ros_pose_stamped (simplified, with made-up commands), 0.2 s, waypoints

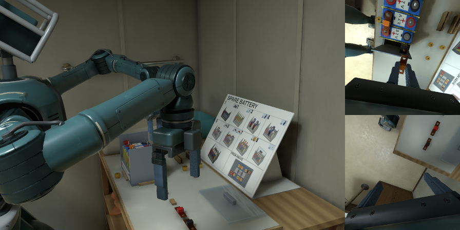R 366 -430 1003, -1 0 -100, 82 58 -1, 110. L 447 12 965, 0 0 -100, 100 0 0, 17. Base. Camera 158 -999 1289, 32 92 -23, 94 -34 -5
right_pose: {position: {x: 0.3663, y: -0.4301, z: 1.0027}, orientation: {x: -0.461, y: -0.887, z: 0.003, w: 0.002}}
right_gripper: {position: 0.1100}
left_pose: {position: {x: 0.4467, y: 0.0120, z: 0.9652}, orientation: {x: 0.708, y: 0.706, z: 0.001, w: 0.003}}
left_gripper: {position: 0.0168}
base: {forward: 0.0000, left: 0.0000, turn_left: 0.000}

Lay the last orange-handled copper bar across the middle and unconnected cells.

right_pose: {position: {x: 0.3664, y: -0.4299, z: 1.0027}, orientation: {x: -0.461, y: -0.887, z: 0.003, w: 0.002}}
left_pose: {position: {x: 0.4468, y: 0.0609, z: 0.9625}, orientation: {x: 0.708, y: 0.706, z: 0.001, w: 0.000}}
left_gripper: {position: 0.0000}
base: {forward: -0.0002, left: 0.0001, turn_left: 0.000}
